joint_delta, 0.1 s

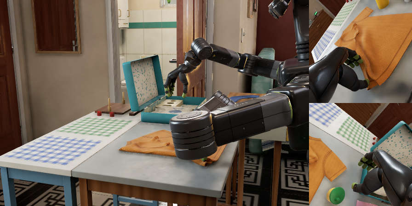R joints 100 51 -73 109 -116 88 -121, 554 -226 172, 0 0 -100, 100 -8 0, 52, tips 15 13 124, 21 80 125, 4 80 125, -13 81 122, -28 83 109. L joints 88 47 -90 140 43 -76 69, 383 80 29, 2 -1 -100, -88 48 -2, 48, tips 15 -15 125, 21 -79 126, 4 -78 125, -12 -79 122, -28 -81 109. Torso joints 180. Base. Camera 97 1165 460, 37 -91 -22, -93 -37 -2

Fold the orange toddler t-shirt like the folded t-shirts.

R500500500500500500500501t500500500i500500500m500500500r500499500l500500500 L500501499499500502498499t500500500i500499500m500500500r500499500l500499500 B500500500
